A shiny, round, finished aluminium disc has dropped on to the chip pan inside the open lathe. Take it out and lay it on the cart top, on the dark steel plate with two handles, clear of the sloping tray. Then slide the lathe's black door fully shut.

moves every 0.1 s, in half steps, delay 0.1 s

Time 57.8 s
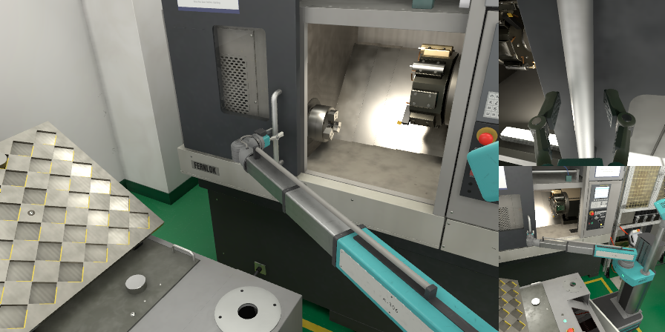C530 R512685632571500571429499571039e489685576

R521498487
R540500475
R562500460
R584498447
R595498439
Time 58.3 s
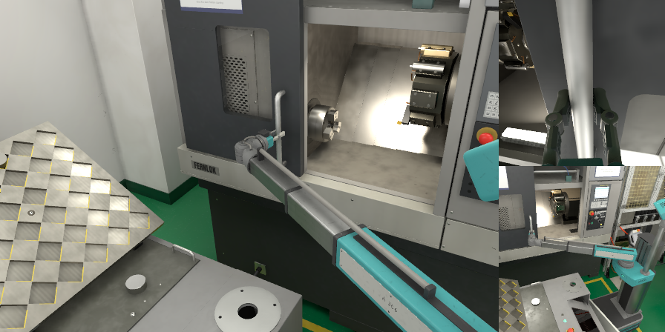C530 R517685630569499572428499569020e494685573

R601498436
R605500434
R605500434
R605500434
R602500434
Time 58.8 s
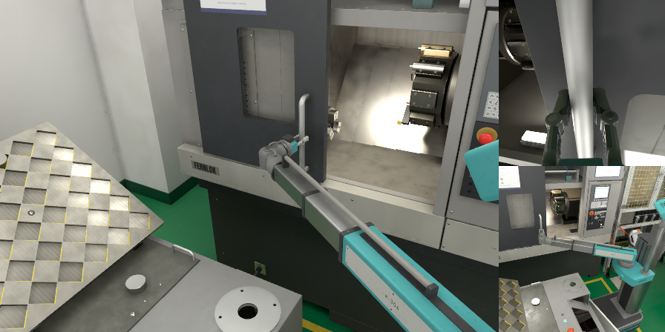C530 R539685615569499572428500569020e515685558

R602500434
R602500434
R602500434
R602500434
R603500433
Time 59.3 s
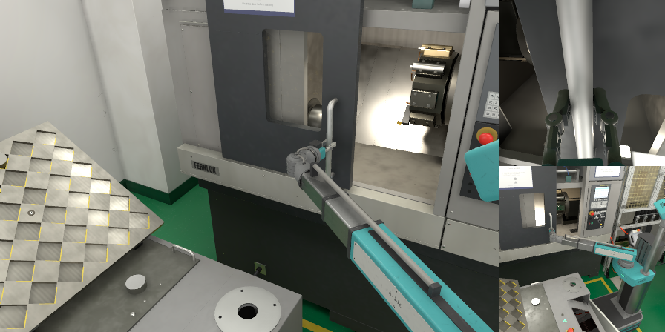C530 R562685601569499572428500569020e536685542

R603500433
R603500433
R602500434
R602500434
R602500434
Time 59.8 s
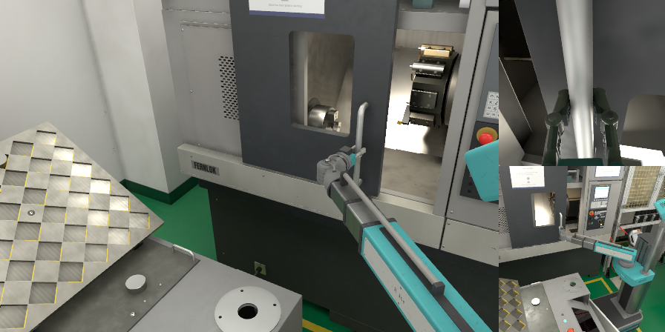C530 R585685586569500572428499569020e557685526

R602500434
R599500437500504500500
R592500440
R582500446
R574500452
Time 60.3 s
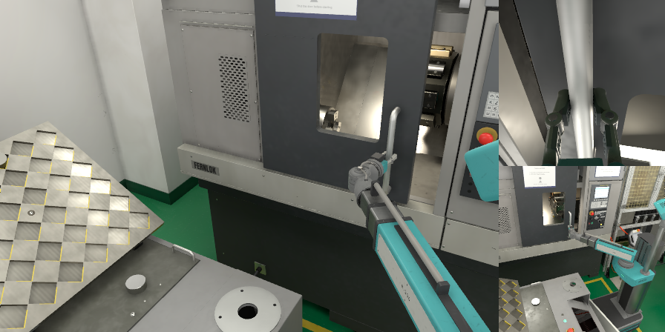C530 R608685571569500572428500569020e577685511

R561500459
R549500466
R539500472
R532500477
R527500481
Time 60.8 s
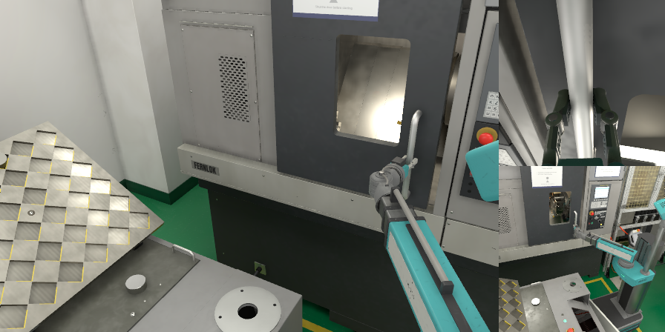C530 R621685563569500572428500569020e587685503

R523500483
R521500484
R521500484
R521500484
R520500486
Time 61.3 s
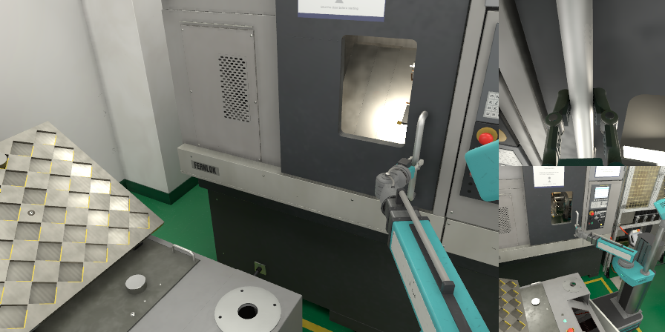C530 R624685561569500572428500569020e590685501

R521500484
hold
hold
R508500491500504500540
R499500495500504500540
R494500494500502500540
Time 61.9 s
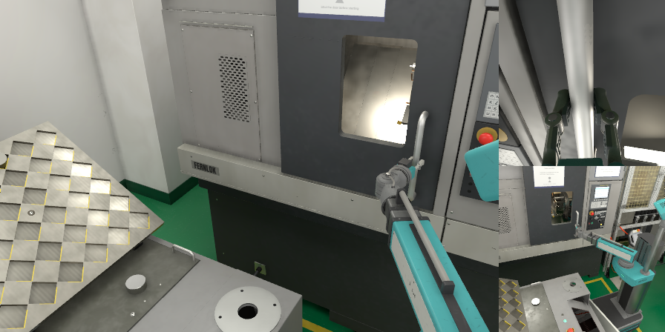C530 R625685560570500572428499570023e590685501

R489500496500502500540
R487500490500502500539
R481498480
R467498465
R454500455
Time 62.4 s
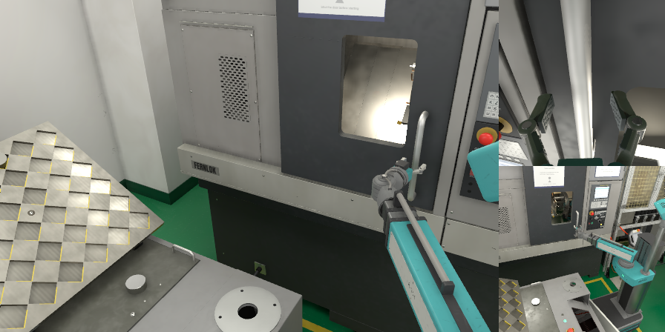C530 R621685557571500571429499571060e587685499

R454500455
R462500462
R475500472
R483500481
R491500492
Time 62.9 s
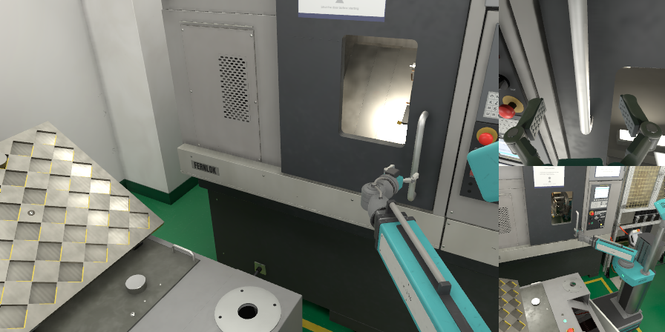C530 R611685547571500571429499571070e579685488

hold
R500500500
hold
hold
hold
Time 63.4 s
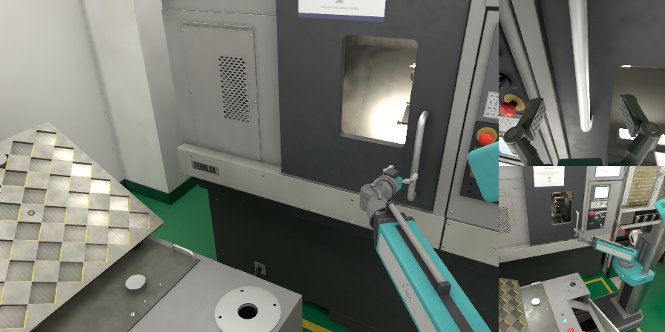C530 R610685546571500571429499571070e578685487

hold
hold
hold
hold
hold
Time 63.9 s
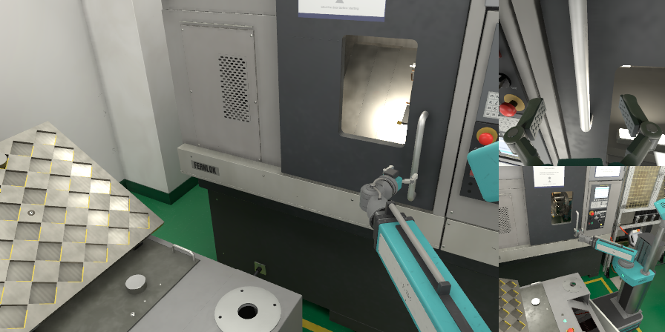C530 R610685546571500571429499571070e578685487

done
